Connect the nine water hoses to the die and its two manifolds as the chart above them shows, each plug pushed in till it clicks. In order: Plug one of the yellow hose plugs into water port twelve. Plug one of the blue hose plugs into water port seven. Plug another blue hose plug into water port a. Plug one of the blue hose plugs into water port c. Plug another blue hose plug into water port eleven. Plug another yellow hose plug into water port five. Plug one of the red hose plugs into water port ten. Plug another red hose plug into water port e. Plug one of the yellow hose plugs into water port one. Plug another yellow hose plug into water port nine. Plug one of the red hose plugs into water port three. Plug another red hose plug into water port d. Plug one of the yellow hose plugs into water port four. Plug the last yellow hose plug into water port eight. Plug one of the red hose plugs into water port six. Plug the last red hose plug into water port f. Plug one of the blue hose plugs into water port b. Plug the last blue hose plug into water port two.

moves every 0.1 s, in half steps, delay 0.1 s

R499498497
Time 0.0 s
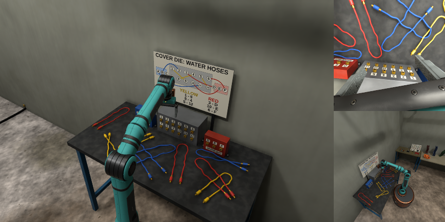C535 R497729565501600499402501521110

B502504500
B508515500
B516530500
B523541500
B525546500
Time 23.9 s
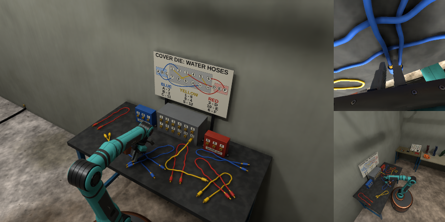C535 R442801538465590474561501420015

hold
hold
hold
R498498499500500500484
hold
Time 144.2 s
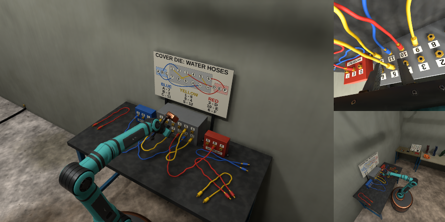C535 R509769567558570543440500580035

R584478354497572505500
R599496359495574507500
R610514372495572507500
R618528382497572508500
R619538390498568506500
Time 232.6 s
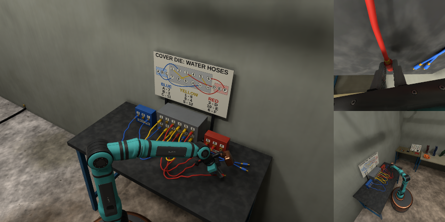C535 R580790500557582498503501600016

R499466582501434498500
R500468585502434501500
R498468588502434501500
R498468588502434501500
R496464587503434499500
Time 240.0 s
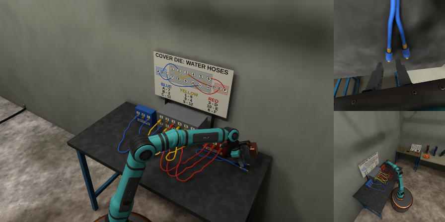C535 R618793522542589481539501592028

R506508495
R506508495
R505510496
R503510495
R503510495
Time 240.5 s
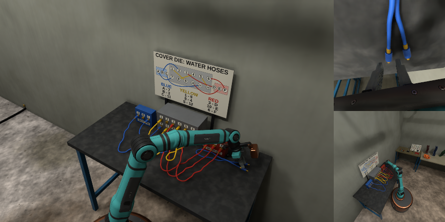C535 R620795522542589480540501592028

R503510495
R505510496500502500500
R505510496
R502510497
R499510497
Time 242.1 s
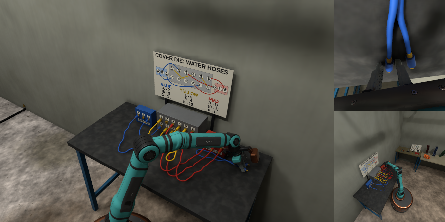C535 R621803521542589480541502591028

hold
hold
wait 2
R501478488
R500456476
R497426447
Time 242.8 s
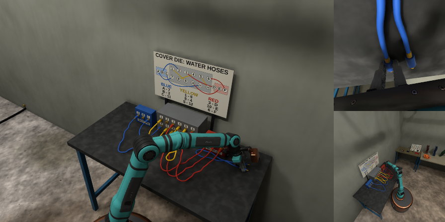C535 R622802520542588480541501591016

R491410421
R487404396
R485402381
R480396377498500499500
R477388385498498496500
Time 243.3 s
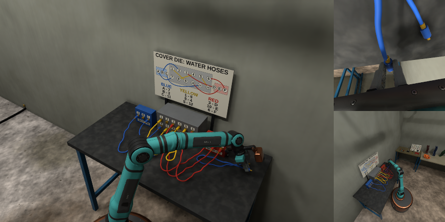C535 R620785504542588480541501591016

R472374403496496492500
R468360427495492487500
R466348457491490482500
R464342485490488476500
R463340501491488474500
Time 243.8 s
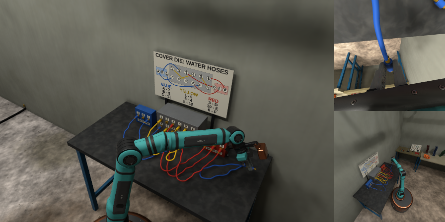C535 R615759485549585480537501593016

R460338509491486474500
R457338509492486473500
R455336508490486472500
R455338505492486470500
R454338503493486471500
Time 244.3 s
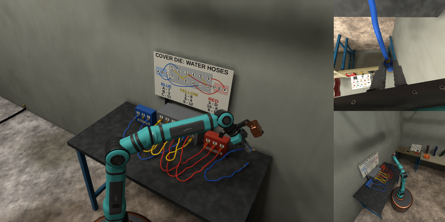C535 R607725487566572480528501596016

R454340500494484469500
R453340497494484469500
R455338495494486469500
R457336495496486471500
R461336493498488472500
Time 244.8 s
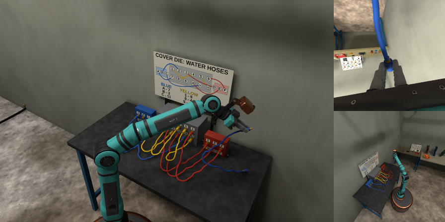C535 R598691487582555485517501598016

R464336492498488472500
R468334490498490472500
R472334488498490472500
R475334487498490474500
R470336491498488474500
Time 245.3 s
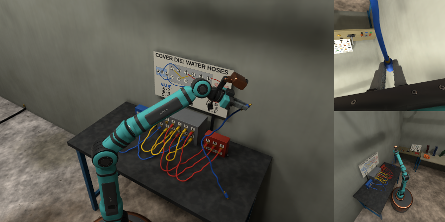C535 R591656486592537491509500600016

R444354510499482480500
R412378532500474486500
R380408551500468493500
R359434563501462498500
R354462572499460504500
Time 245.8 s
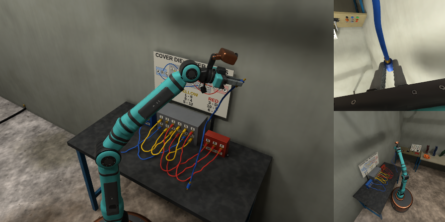C535 R575625491597525507492501600016

R350478577500458507500
R349490578499458509500
R348498580498458511500
R348504580496458512500
R350508581496458512500
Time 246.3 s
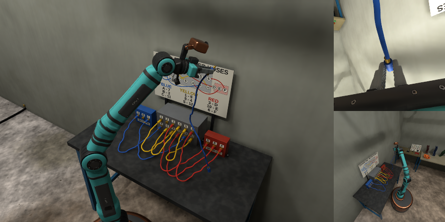C535 R547622506591528532467501594016

R351512582495458511500
R351514582495460511500
R351516579494460513500
R352520578494462513500
R361518572493464510500
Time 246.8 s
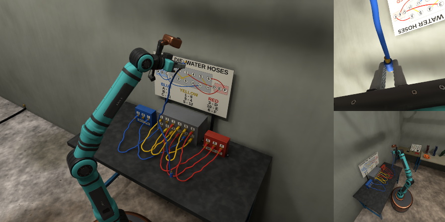C535 R515624524576536554441501581016

R370518566494468508500
R381518564495472507500
R389522559495474507500
R396524560495476507500
R400526557495480507500
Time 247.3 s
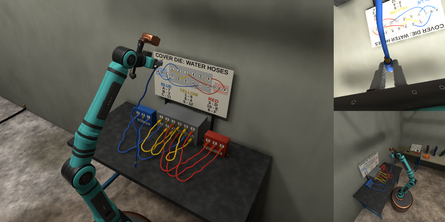C535 R486628540559542568424501565016

R407528555497484505500
R409530554497486505500
R413530552498488503500
R416534551498490503500
R419536551
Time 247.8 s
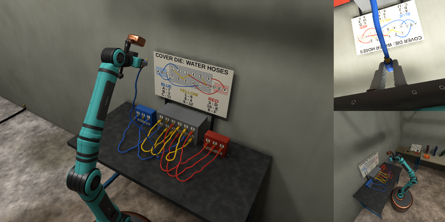C535 R468633551551545573418501557016

R420538549499494502500
R422540550
R427538547
R434536540
R449528528
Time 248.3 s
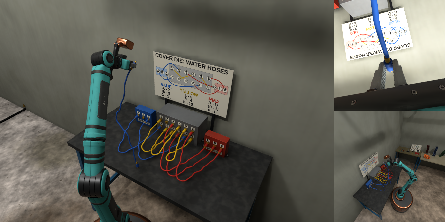C535 R450642563549546575416501554016

R470516516
hold
hold
hold
hold
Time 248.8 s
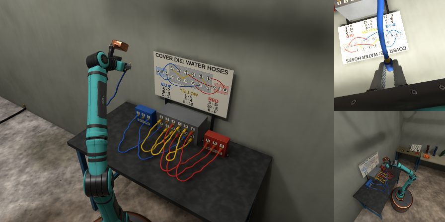C535 R445645566548546575416500554016

hold
hold
R501500496
hold
hold
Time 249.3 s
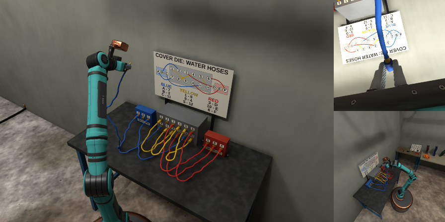C535 R446645566548546575416500554016

hold
hold
hold
hold
hold
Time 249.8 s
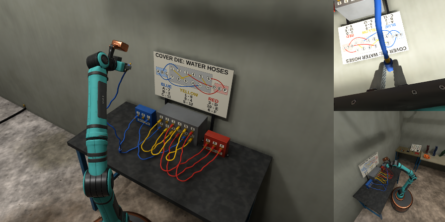C535 R446646566548546575416500554016

hold
hold
hold
hold
hold
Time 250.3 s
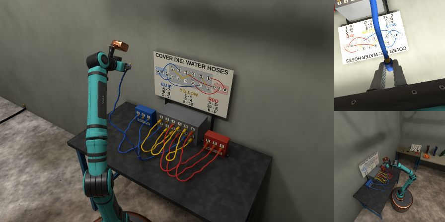C535 R446645566548546575416500554016

hold
hold
hold
hold
hold
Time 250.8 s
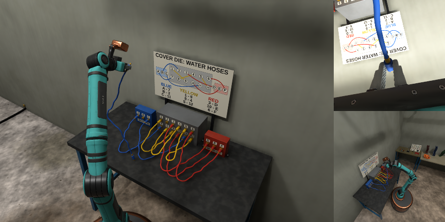C535 R446645566548546575416500554016

hold
hold
hold
hold
hold
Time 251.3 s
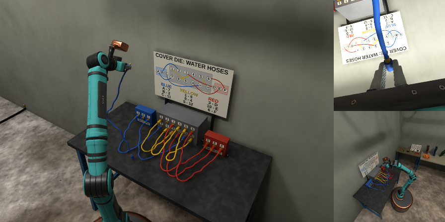C535 R446645566548546575416500554016

hold
hold
hold
hold
hold
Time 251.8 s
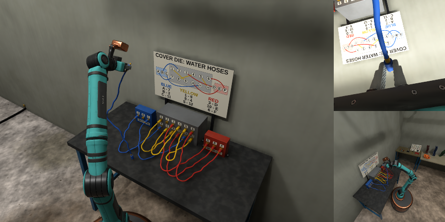C535 R446645566548546575416500554016

hold
R502520518493500503500
R504546539488500506500
R508574566484502509500
R512588578483502510500
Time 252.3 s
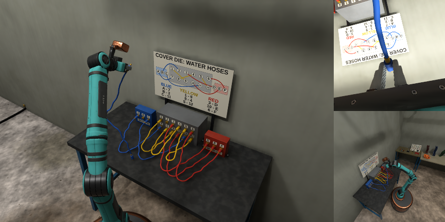C535 R446648568547549573416501554016

R513598584482500512500
R514602585479500512500
R512608586478500514500
R510612584479500512500
R507616578482500512500
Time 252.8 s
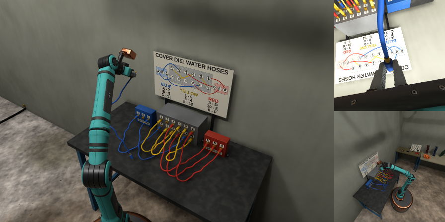C535 R449672588543564564416501554016

R505618567483500510500
R497626554486500510500
R491630542487500508500
R488634535489500509500
R488634535490500508500
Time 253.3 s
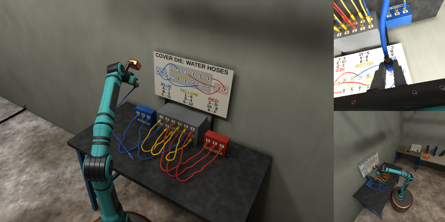C535 R449696601538573557416501555016

R490636539490500508500
R490634539488500506500
R492632540487498508500
R491630542487498508500
R491632542489500509500
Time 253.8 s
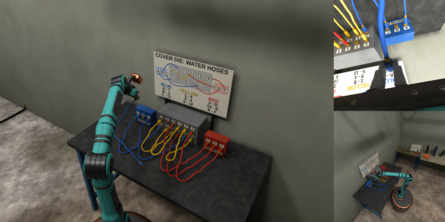C535 R447726610534579551416501554016

R489632544490500508500
R489632544488500506500
R489630544488500506500
R489628541490500508500
R488624538490500508500
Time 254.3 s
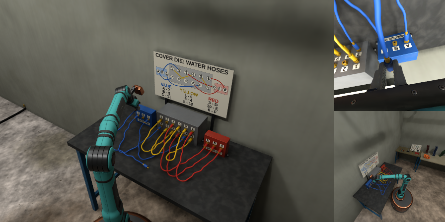C535 R445754620530585544416501554016

R492614533
R496602531495500504500
R503584524496500502500
R505570518
R506554512
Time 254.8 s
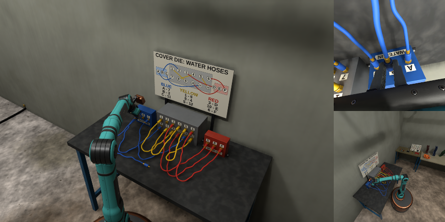C535 R444779627527588539416501554016

R506540509
R504522505
hold
hold
hold
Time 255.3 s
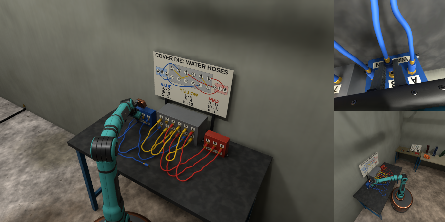C535 R445787630527588539416501554016

hold
R503496502
R505496506
R508498510
R508498510
R508498510
R508496510
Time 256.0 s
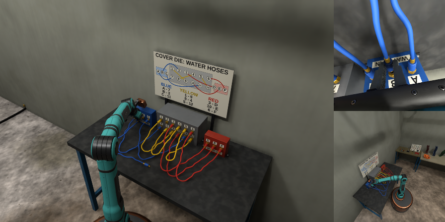C535 R446788631526588539416501554016

R508496510
R508496510
R508496510
R508498510
R509498511
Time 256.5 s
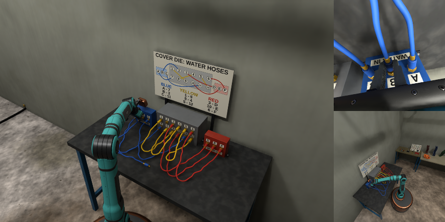C535 R447787634526589538416501554016

R509498511
R509498511
R508498510
hold
hold
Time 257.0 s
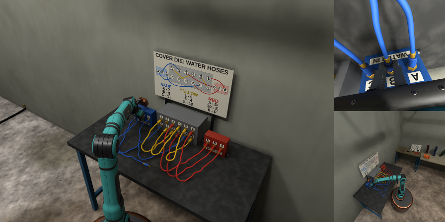C535 R448787635526589538416501554016

hold
R502498501
R499498497503500499519
hold
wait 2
R499492494
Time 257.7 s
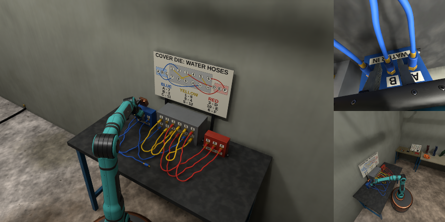C535 R448788635526588539416501554035

R495478489
R493460475500502500500
R492446444500514500500
R497446406501532498500
R505464372504550498500
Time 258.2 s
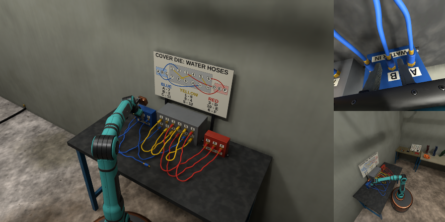C535 R447781630528588538418501558035

R516484353505564496500
R523502343503570495500
R525508340501572496500
R525510337501574496500
R526508336501574496500
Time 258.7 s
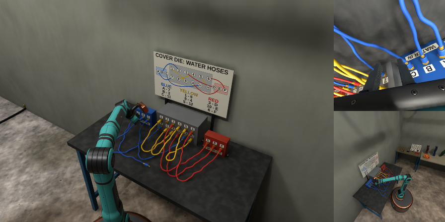C535 R450779602543587526448500586035

R527508334499576494500
R527508334497574493500
R525508333497574493500
R524506334497574493500
R523504336497574493500
